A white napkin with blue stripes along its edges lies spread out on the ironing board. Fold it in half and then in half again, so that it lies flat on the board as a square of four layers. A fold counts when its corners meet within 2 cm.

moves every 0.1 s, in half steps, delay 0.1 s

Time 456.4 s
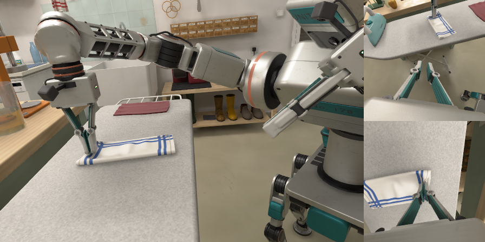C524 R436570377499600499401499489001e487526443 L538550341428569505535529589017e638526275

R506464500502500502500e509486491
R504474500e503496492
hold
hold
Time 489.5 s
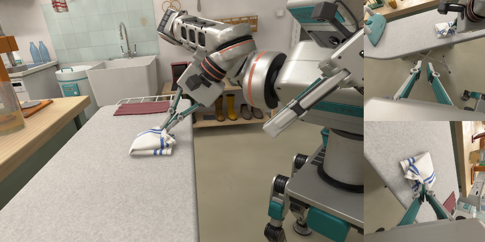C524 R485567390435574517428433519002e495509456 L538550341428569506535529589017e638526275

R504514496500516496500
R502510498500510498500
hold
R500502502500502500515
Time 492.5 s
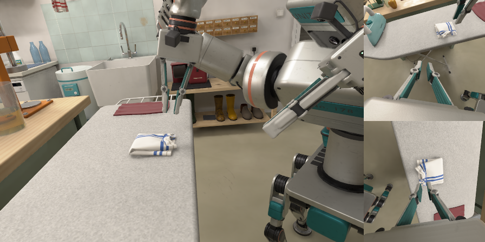C524 R490553389475597497403475499017e493515470 L538550341428569506535529589017e638526275

R492506503500496494500
R480514505501492488500
R461528511504484476500
R447542512508478467500
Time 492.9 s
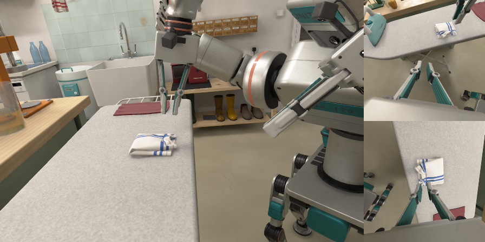C524 R488555389480598497402479496017e492516471 L538550341428569506535529589017e638526275

R443556512508476465500
R451566511506478470500
R468566508503486480500e480542503
R486560505e482540507
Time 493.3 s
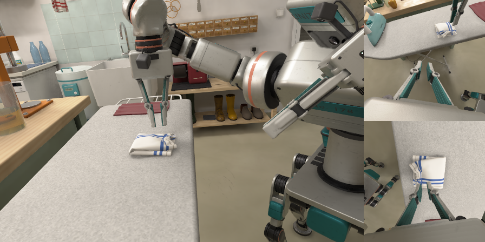C524 R479564391499600500402499482017e489521472 L538550341428569506535529589017e638526274

R496546500
R500532500
hold
R500508500
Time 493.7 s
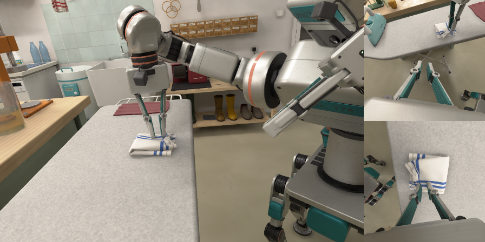C524 R478572392502600500402502481017e487527473 L538550341428569506535529589017e638526275

hold
hold
hold
R500504498500498500500
R500510498
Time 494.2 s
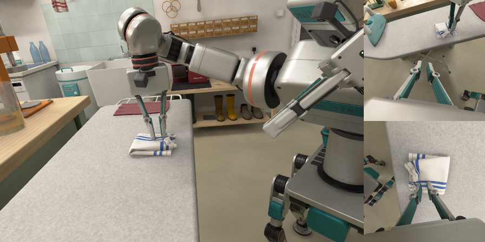C524 R478573392502600500402502481017e487527473 L538550341428569506535529589017e638526275

R500512498
R500512500
R500512500
R500510500
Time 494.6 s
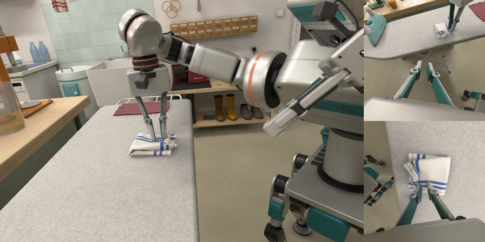C524 R478573391501600500402501480017e487527473 L538550341428569506535529589017e638526275

R500508500502500500500
hold
R502506500
R504506500500500498505
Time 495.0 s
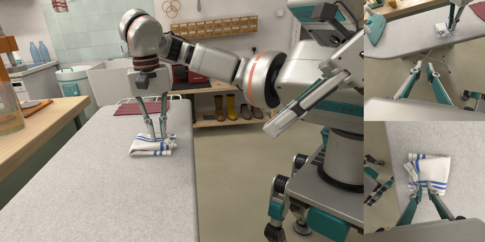C524 R478573391501600500402501480017e487527473 L538550341428569506535529589017e638526274

R506506502
R508506501500500498510
R508506501
R508506501500500500506
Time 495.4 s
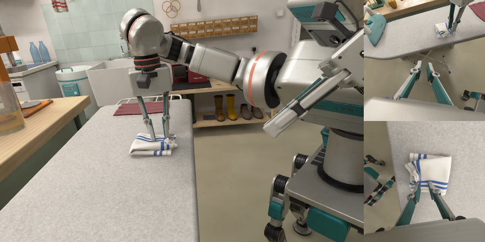C524 R479573392501600500402501481026e487527473 L538550341428569506535529589017e638526275

R508506501
R508506501500500500505
R508506501
R506506502500498498506
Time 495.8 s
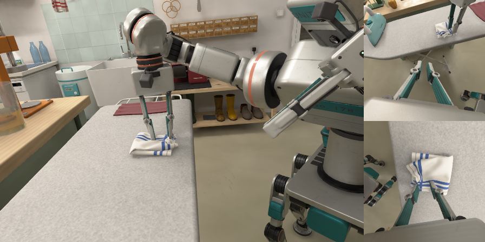C524 R480573392500600500402500481036e487527473 L538550341428569506535529589017e638526275

R506508502
R506506502500498498504
hold
hold
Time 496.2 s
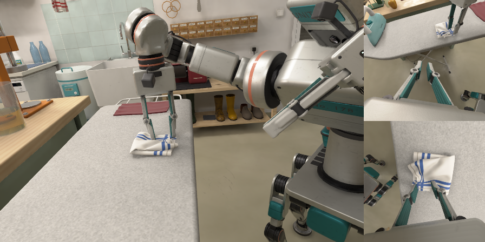C524 R481573392501600500402501480045e487527474 L538550341428569506535529589017e638526275

hold
hold
hold
R500498498502500498506
R500488498502502498500
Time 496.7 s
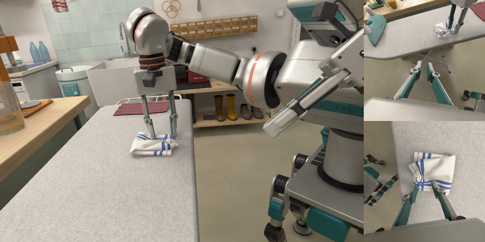C524 R481573392501600500402501480046e487527474 L538550341428569506535529589017e638526275

R502468496502514498500
R504448496500530498500
R508446493500556500500e507478483
R507458489500576500500e503488484
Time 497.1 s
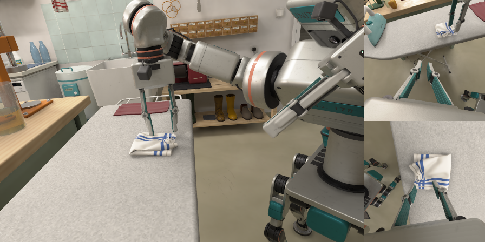C524 R482567391502600500400502490052e488524473 L538550341427569505535529589017e638526275

R509476487502592500500e499498484
R509482485500596500500e497502484
R511486485500596500500e495506484
R509490487500596500500
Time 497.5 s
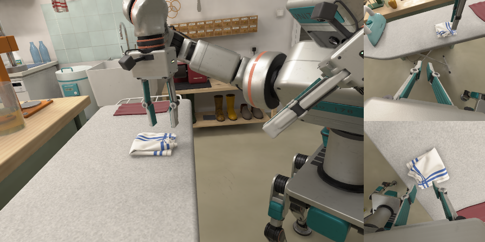C524 R483562389502600500409502542052e488523470 L538550341428569506535529589017e638526275

R507498487500596500500
R509504487500596500500
R511506485500594500500e491518489
R509508487500592500500e489522487
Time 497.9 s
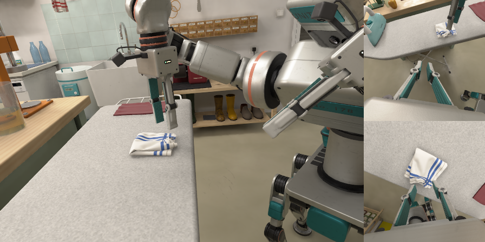C524 R485562387501600499446502584052e487524468 L538550341428569506535529589017e638526275

R507508489500582500500
R505506492500568500500
R506504494500548500500
R504504494500532500500
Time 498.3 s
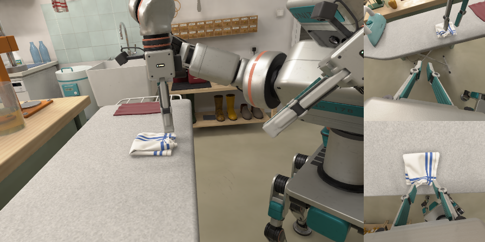C524 R486562385500600498491502600052e486527466 L538550341427569505535529589017e638526275

hold
hold
R500500500498502500500
hold
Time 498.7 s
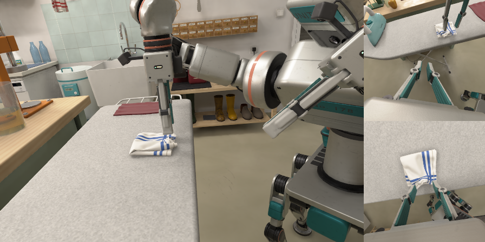C524 R486563385500600498501502600052e486527465 L538550341428569506535529589017e638526275

hold
hold
R500506502502496500500
R500514502502492500500
R500528502504486500500
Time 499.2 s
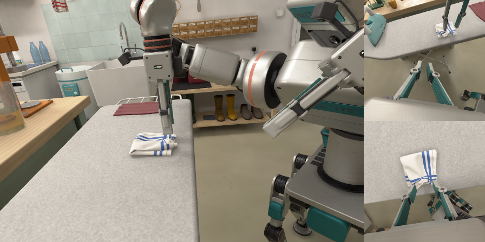C524 R486563385500600497501503600052e485528465 L538550341428569506535529589017e638526275

R498538502504484500500
R498540502504486500500e492520497
R500538500
R500528500
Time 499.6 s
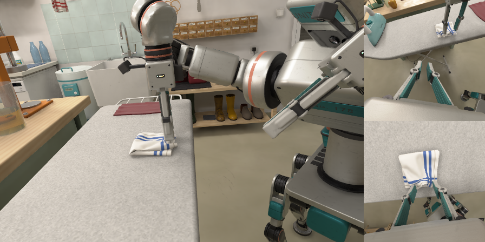C524 R486569385500600500493500600052e485530465 L538550341428569506535529589017e638526275

R500520500500498500500
hold
hold
hold
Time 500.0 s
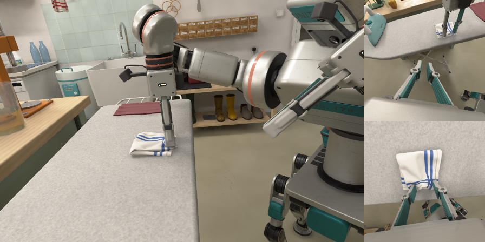C524 R486573385500600500491500600052e484532465 L538550341428569506535529589017e638526275

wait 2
R498506498
R498510496
R498514496
R498514498
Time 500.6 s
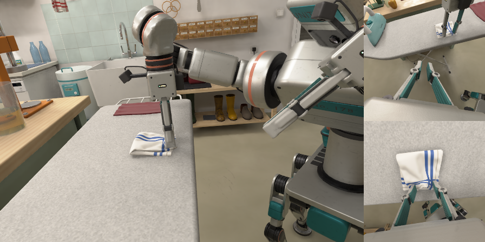C524 R486573385500600500491500600052e484532465 L538550341428569506535529589017e638526275

R498512498500500500497
R498510498500500500508
hold
R498508498498502500500
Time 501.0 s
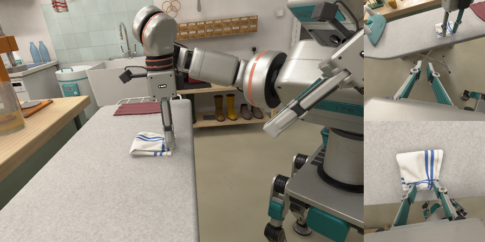C524 R486573385500600500491500600052e484532465 L538550341428569506535529589017e638526275

R498508496498506500500
R496506494498510500510
R495506490500512500504
R495506490500514500500
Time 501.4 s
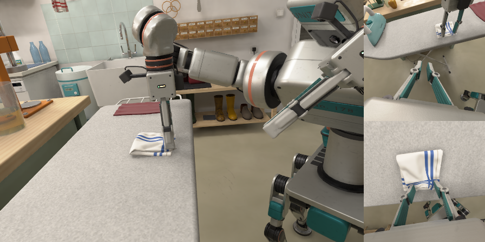C524 R486573384500600500494500600062e484532465 L538550341428569506535529589017e638526275

R495506492500512500497
R495506492500512500504
R495508492500510500500
R495508490500510500514
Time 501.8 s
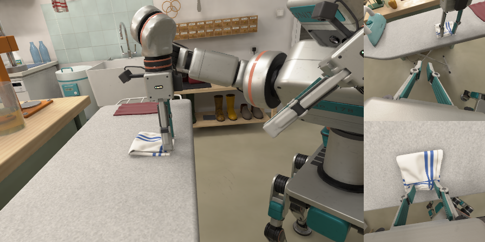C524 R485573383500600500501500600063e484532464 L538550341428569506535529589017e638526275

R497506492500508500500
R497506492500508500505
R497508492500508500500
R495506492498508500506
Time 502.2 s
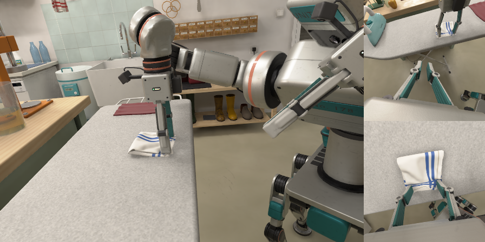C524 R485574382500600500506500600076e484532462 L538550341428569506535529589017e638526275

R498508494
hold
hold
hold
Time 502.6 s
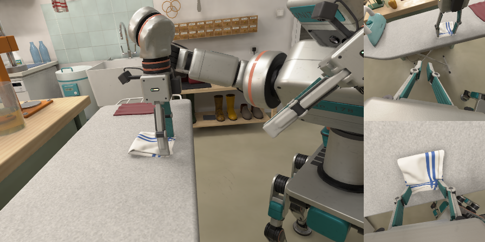C524 R484574381500600500509500600083e483532462 L538550341428569506535529589017e638526275

R500500498
R500492498
R500476498
R502456500
R508442501
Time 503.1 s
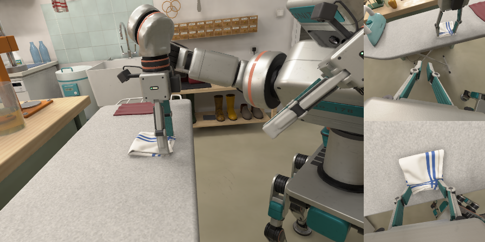C524 R484572381500600500509500600083e484532462 L537550341428569506535529589017e638526275

R512438501e513464489
R514444501
R516452501
R514466501
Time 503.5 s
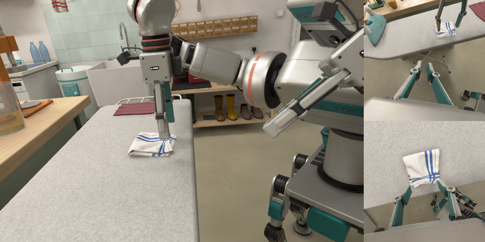C524 R486561381500600499509501600083e486526461 L538550341428569506535529589017e638526275

R510478501
R504490500502500498500
hold
hold
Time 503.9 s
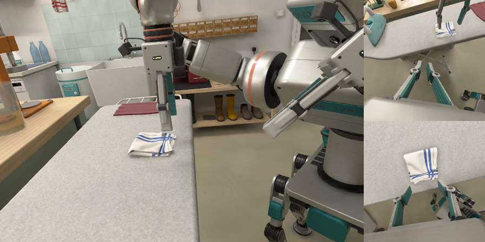C524 R488557381500600500509500600083e487522460 L538550341428569506535529589017e638526275

R500500500500500500500
hold
R500502500500500500481
R500510502500496500500
R500524502500494500500
R500544506502488502500
